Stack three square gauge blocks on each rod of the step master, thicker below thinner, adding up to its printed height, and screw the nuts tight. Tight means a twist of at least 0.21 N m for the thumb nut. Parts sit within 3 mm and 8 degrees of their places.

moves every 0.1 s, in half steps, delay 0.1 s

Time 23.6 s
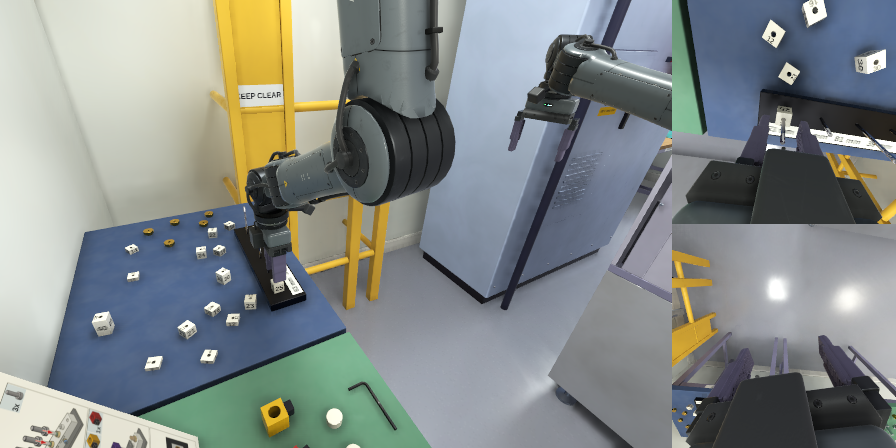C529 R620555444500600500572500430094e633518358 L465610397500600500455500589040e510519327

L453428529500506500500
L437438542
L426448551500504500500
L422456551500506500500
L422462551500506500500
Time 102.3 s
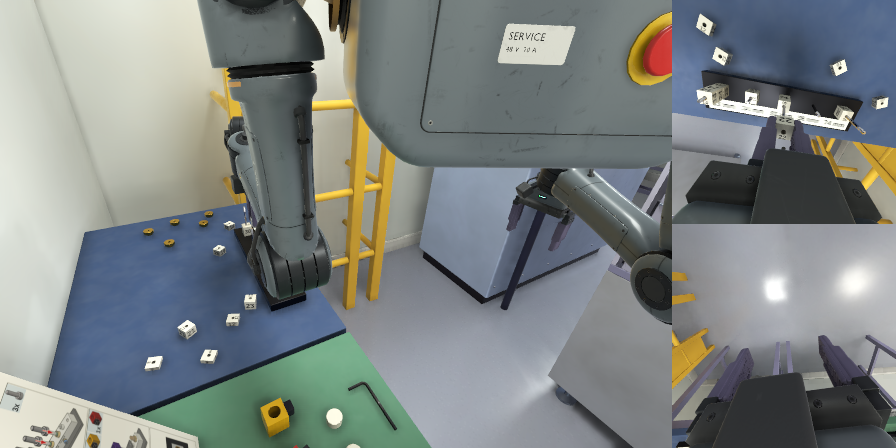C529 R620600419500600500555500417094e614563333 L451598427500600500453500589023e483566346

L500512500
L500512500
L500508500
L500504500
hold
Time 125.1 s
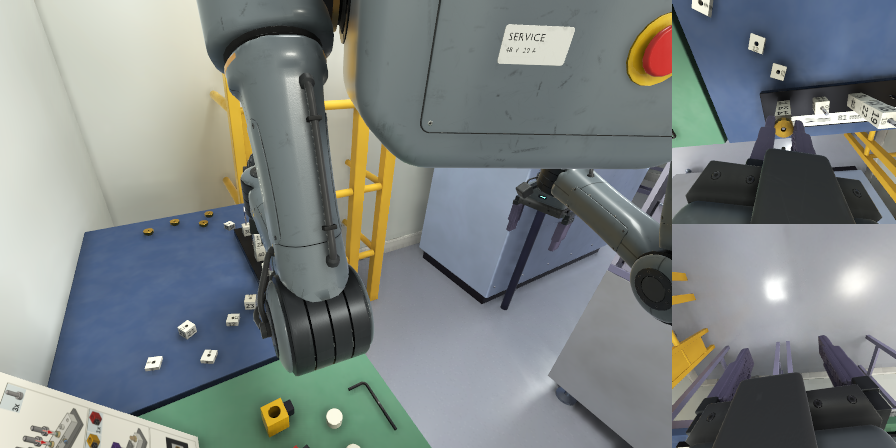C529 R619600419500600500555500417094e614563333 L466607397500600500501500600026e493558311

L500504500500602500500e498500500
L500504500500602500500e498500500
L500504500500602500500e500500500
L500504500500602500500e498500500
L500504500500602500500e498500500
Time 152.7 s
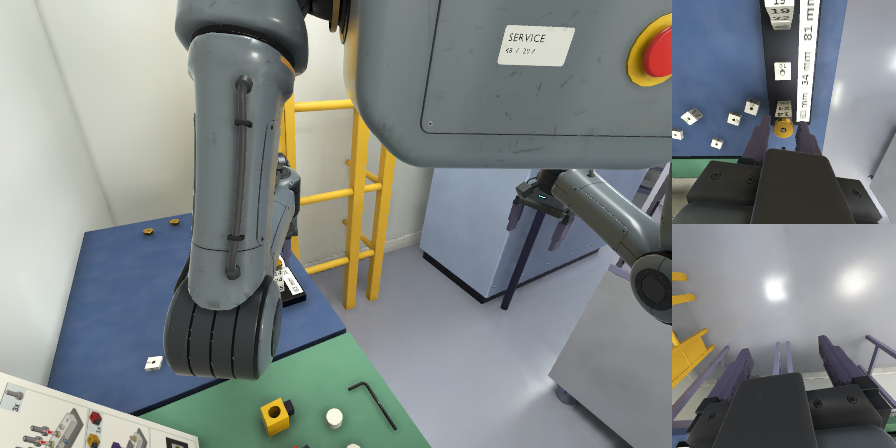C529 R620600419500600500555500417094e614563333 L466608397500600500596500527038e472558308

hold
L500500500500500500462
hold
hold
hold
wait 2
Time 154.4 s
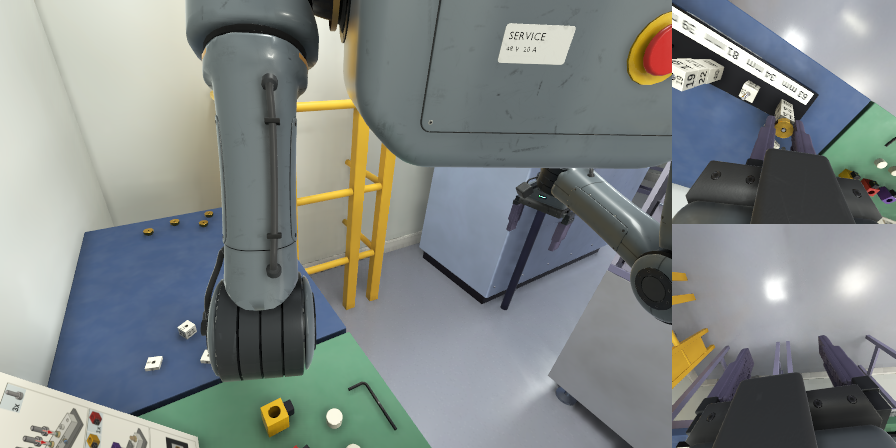C529 R620600419500600500555500417094e614563333 L467608397500600500560500420026e483558308

L500500500500596500500
L500500500500596500500
L500500500500596500500
L500500500500596500500e526502509
L500500500500582500500
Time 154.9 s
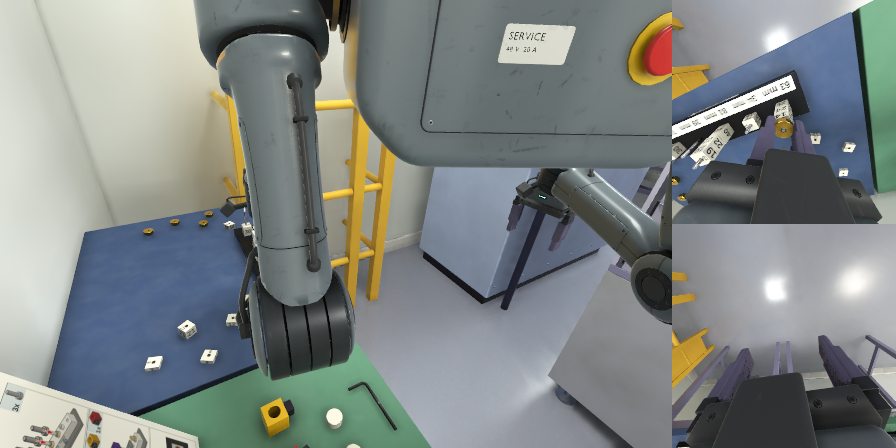C529 R620600419500600500555500417094e614563333 L467608397500600500472500404026e491558310

L500500500500556500500
L500500500500532500500
hold
L500500500500502500500
hold
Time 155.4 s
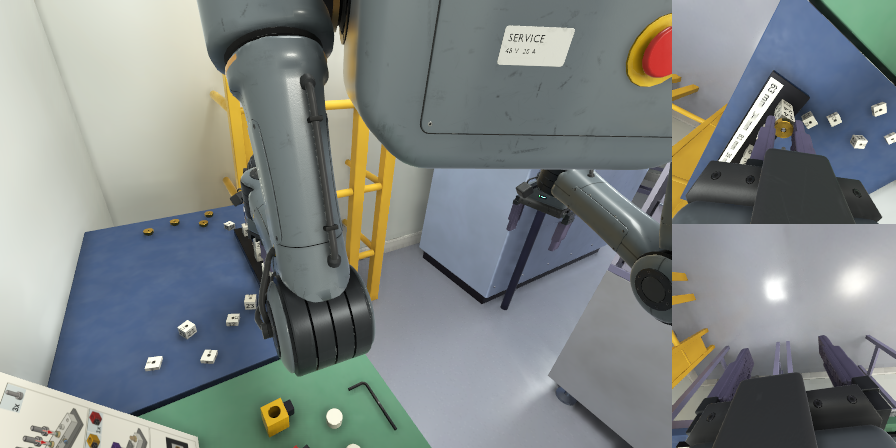C529 R620600419500600500555500417094e615563333 L467608397500600500438500421026e494558311

hold
L500500500500500500512
hold
hold
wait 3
L500500500500492500500
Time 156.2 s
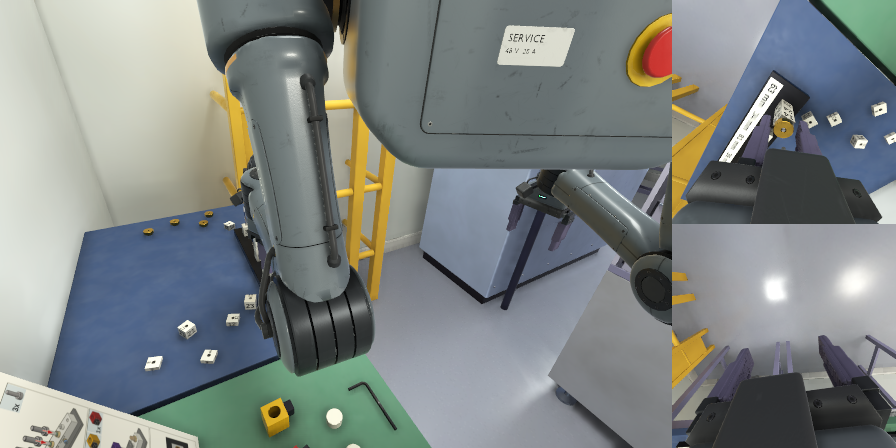C529 R620600419500600500555500417094e615563333 L467608397500600500438500421038e494558311

L500500500500478500500
L500500500500454500500
L498500500500426500500
L498500500500410500500
L500500500500404498500
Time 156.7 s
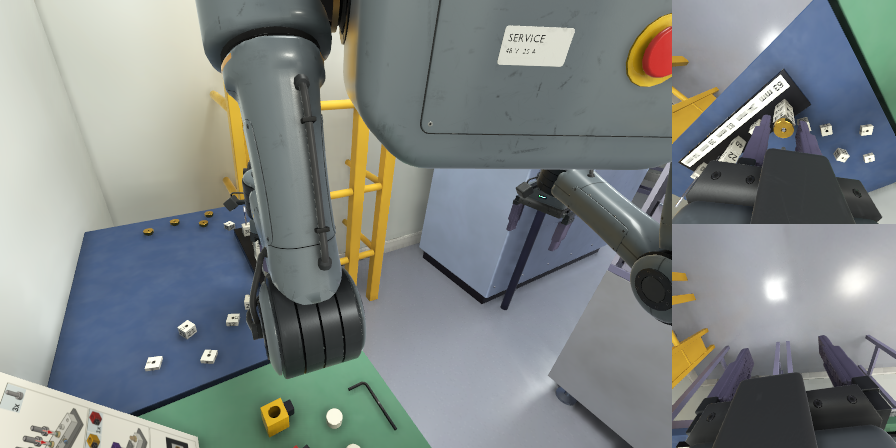C529 R620600419500600500555500417094e615563333 L466608397500600500478500402038e489558309

L502500500500404500500e468500492
L502500500500404500500
L498500500500404500500
L500500502500404500500
L500500500500404500500
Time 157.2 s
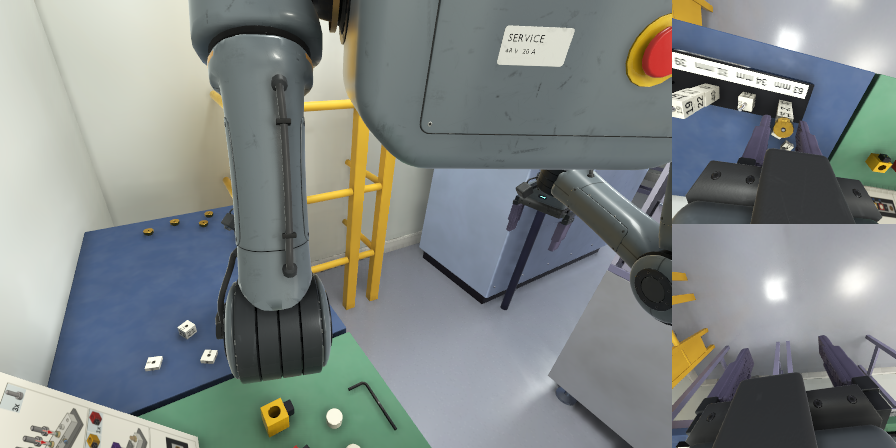C529 R620600419500600500555500417094e615563333 L466608397500600500566500425038e481558308

L500500498500404500500e467498498
L500500500500404500500
L500500502500404498500
L500500500500418498500
L500500500500444500500
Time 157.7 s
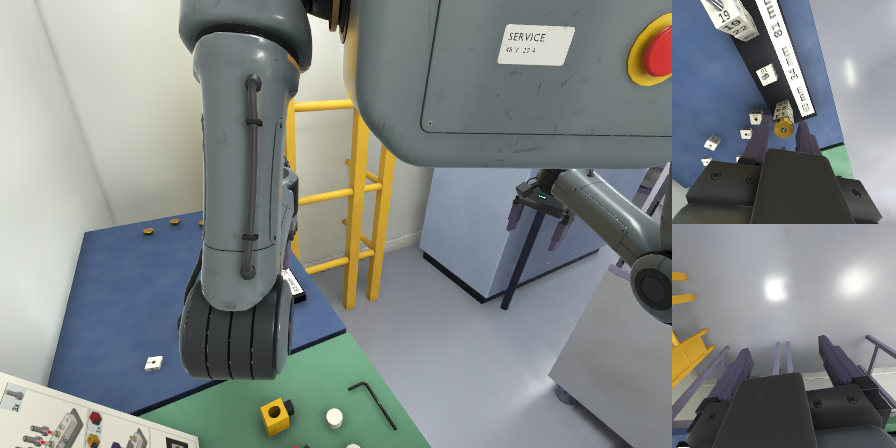C529 R619600419500600500555500417094e614563333 L467608397500600500600500507038e474558308

L500500500500468500500
hold
hold
hold
hold
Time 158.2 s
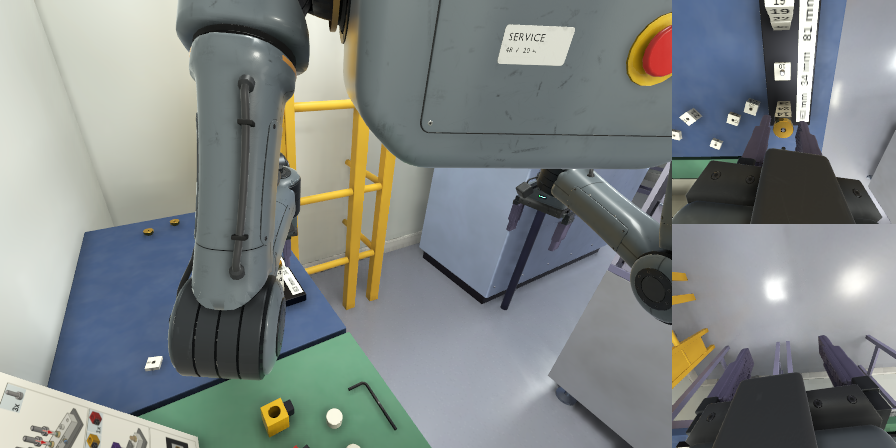C529 R619600419500600500555500417094e614563333 L467608397500600500596500527038e473558308

L500498500500500500462
hold
L500500500
hold
hold
hold
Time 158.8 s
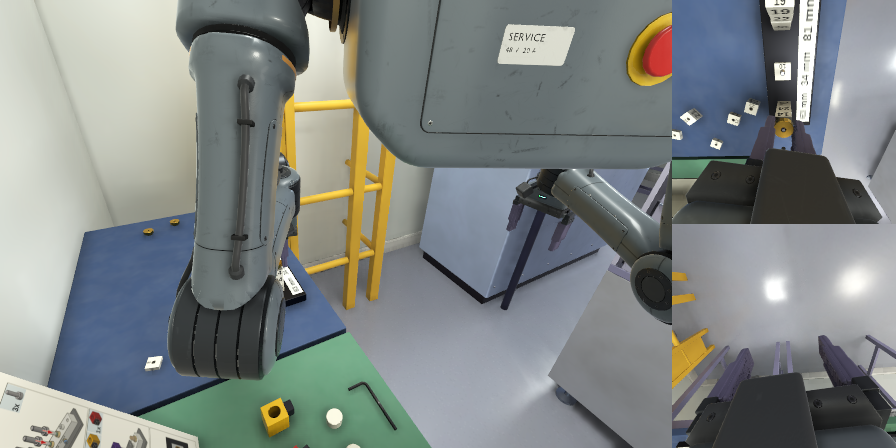C529 R619600419500600500555500417094e614563333 L466608397500600500596500527026e473558308

hold
hold
L500500500500508500500
L500500500500524500500
L500500500500548500500
L500500500500574500500
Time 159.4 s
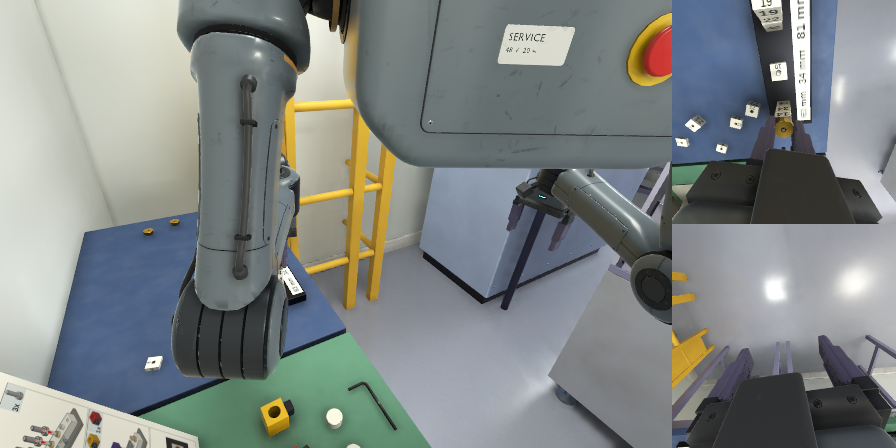C529 R619600419500600500555500417094e614563333 L466608397500600500600500507026e475558307

L500500500500590500500
L500500500500594500500e518500499
L500500500500596500500
L500500500500596500500
L500500500500596500500
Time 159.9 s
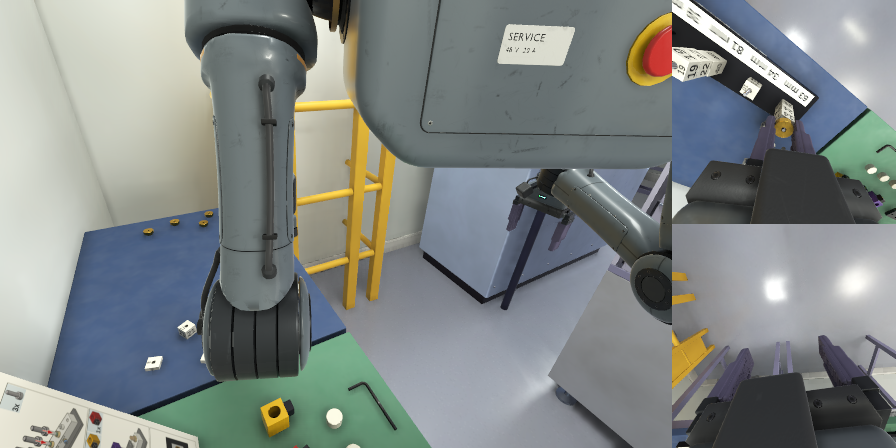C529 R620600419500600500555500417094e614563333 L467608397500600500567500426026e481558308

L500500500500596500500
L500500500500596500500
L500500500500596500500
L500500500500596500500
L500500500500596500500
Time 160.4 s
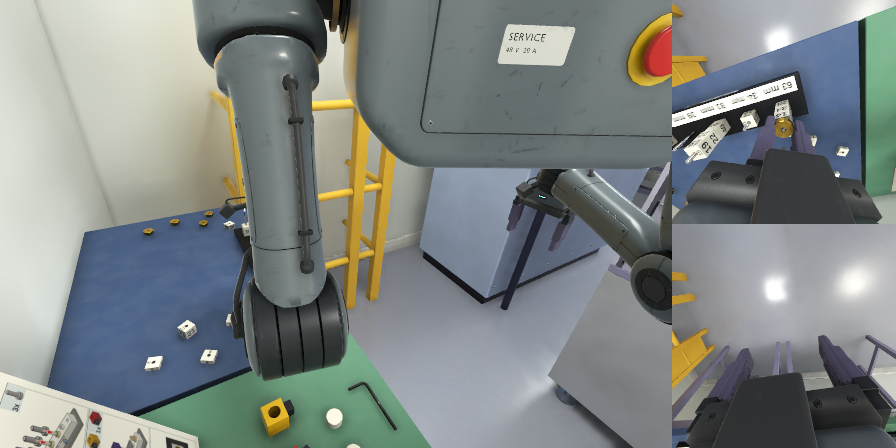C529 R620600419500600500555500417094e614563333 L467608397500600500481500402026e489558310

L500500500500582500500
L500500500500556500500
L500500500500532500500
hold
hold
